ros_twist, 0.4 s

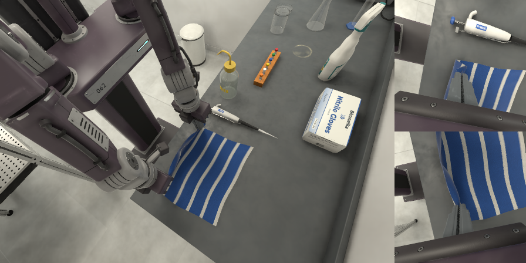R 431 -227 80, -1 17 -99, 100 3 -1, 2. L 424 -9 78, 6 7 -100, 100 2 7, 2. Camera 642 -250 661, -32 33 -89, 84 52 -11

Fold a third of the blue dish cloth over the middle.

right_twist: {linear: {x: 0.126, y: -0.006, z: -0.081}, angular: {x: -0.28, y: 0.00, z: -0.01}}
right_gripper: {position: 0.000}
left_twist: {linear: {x: 0.125, y: -0.002, z: -0.079}, angular: {x: -0.11, y: -0.11, z: -0.02}}
left_gripper: {position: 0.000}
